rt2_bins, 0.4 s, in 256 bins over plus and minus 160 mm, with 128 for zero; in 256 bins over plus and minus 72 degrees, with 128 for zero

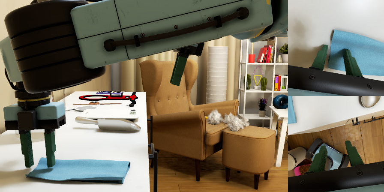R 408 33 996, 17 20 -97, 70 -72 -3, 43. L 489 381 841, -4 -4 -100, -77 -63 6, 37. Camera -109 669 1069, 70 -70 -14, -71 -71 0

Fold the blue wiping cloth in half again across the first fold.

0 128 128 128 128 128 128 156 128 128 117 128 128 127 169
